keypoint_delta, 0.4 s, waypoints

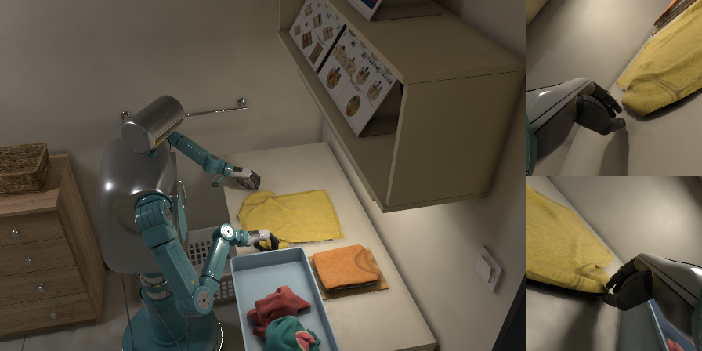R -16 1346 1324, 40 91 7, 87 -40 29, 10, tips 16 34 124, 21 59 125, 4 59 125. L -85 1350 1720, 46 88 8, -89 45 10, 10, tips 15 -34 124, 21 -59 125, 4 -59 125. Base. Camera 1378, -2 60 80, 100 3 0

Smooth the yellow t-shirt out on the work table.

R496499498496503498506498502t500497500i500503500m500503500 L498496503496502500504498499t500502500i500498500m500498500
